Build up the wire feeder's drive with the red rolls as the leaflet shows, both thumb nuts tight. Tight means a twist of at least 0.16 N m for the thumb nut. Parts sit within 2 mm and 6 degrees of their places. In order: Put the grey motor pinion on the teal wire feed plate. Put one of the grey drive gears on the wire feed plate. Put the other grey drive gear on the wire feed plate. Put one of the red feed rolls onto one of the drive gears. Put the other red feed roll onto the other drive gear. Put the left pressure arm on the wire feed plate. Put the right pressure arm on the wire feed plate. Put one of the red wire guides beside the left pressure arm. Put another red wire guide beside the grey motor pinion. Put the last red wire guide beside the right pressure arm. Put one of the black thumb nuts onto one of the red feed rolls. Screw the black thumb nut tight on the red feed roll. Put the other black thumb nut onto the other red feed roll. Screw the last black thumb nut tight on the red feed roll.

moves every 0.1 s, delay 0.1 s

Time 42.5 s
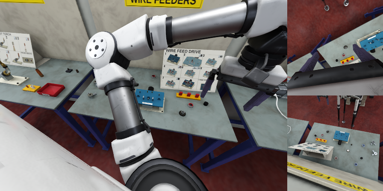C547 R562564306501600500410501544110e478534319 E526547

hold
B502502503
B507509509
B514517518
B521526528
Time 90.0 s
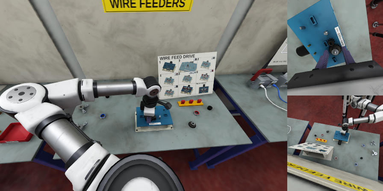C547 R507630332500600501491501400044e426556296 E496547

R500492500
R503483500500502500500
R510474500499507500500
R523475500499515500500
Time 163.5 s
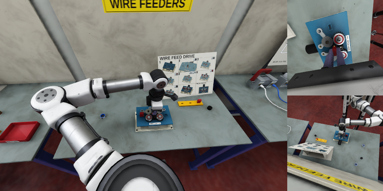C546 R514625338500600501508501400011e430567306 E496547

hold
R500501499
hold
R500501500499500500500
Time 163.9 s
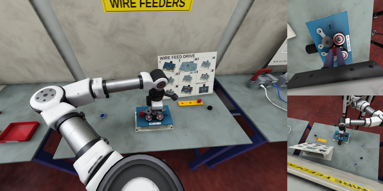C547 R514625337500600501508501400011e430566305 E496547

hold
R500500499
R500499499
R500498500
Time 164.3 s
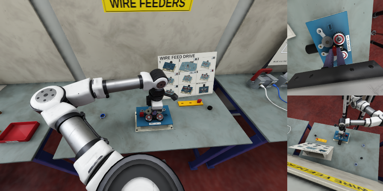C547 R514625337500600501508501400011e430566305 E496547

hold
hold
hold
R500494500
R500489500
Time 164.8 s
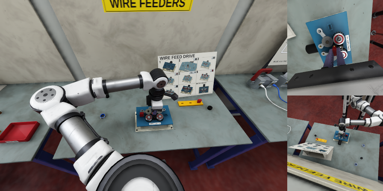C547 R514624337500600500508500400011e430566305 E496547

R500489500500499500500
R500493500
R500496500
hold
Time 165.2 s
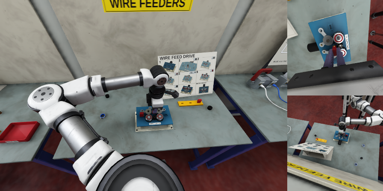C547 R514620337500600500509500400011e430564305 E496547

hold
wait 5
R500501500
R500503500
R500505500500501500500
